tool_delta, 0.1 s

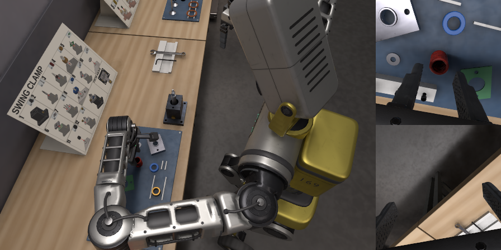R 150 664 765, 0 100 0, -65 0 -76, 110. L -205 826 353, 0 100 0, -14 0 -99, 40. Base. Camera 898, -2 87 50, 100 2 0

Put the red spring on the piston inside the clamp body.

L501501515 B500500500
